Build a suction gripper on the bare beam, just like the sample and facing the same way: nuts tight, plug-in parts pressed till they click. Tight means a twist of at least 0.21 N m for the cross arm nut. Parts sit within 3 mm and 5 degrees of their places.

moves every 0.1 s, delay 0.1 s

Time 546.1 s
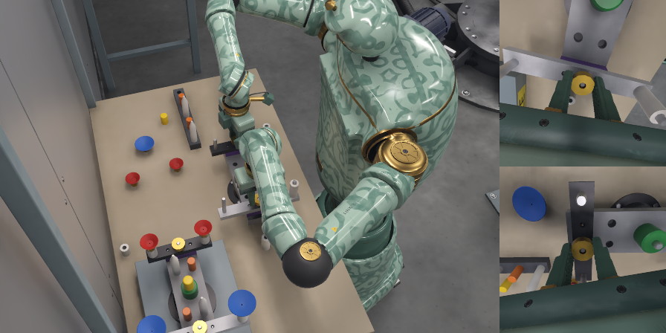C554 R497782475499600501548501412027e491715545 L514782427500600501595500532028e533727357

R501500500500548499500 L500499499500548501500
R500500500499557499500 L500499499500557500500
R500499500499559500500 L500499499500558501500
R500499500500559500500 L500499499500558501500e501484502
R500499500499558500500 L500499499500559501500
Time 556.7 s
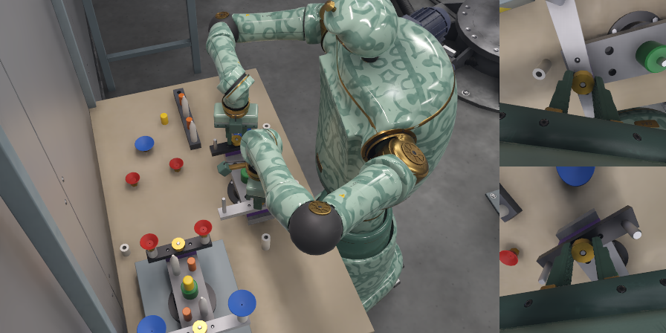C554 R497783475500600502600500498027e490744544 L514783427500600500519500598027e535703362

hold
hold
R500500500500495500500 L501500500500494500500
R500500500500474500500 L501500500500473500500
R501500500500453501500 L501500500500453500500
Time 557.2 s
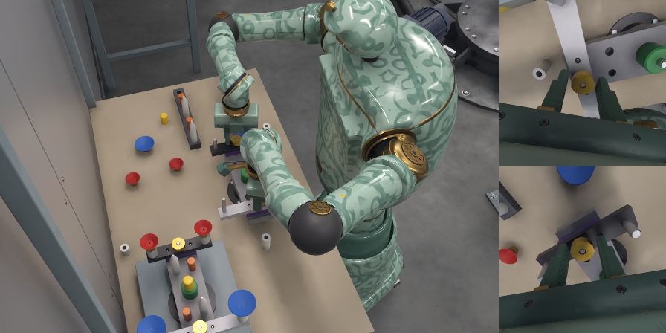C554 R497783475500600501600500501038e490744544 L514782427500600500516500599038e535703362

R501499500500444501500 L501500500500444500500e499503500
R501499500501443500500 L501499501500443500500
R500499500501443500500e499486501 L501499501500443500500
R500500500500442500500 L501500500500442500500
R501500500500442500500 L500500500500442500500
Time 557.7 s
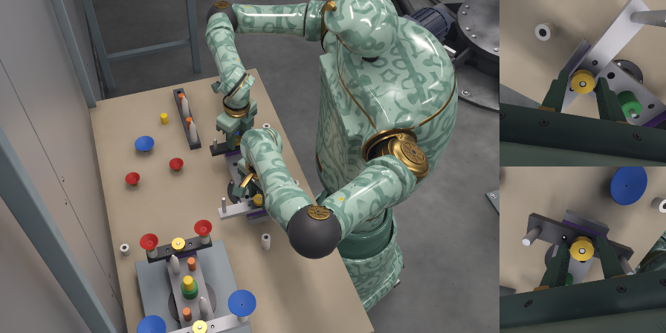C554 R497783475499600502554499584038e489735545 L514782427500600500427500568038e535706361

R501499500500442500500 L501500500500443500500
R501499500500442500500 L501499500500443500500
R500499500500443499500 L501500500500442500500
R500499500500443499500 L500500500499442500500
R501500500500442500500 L500500500499443500500
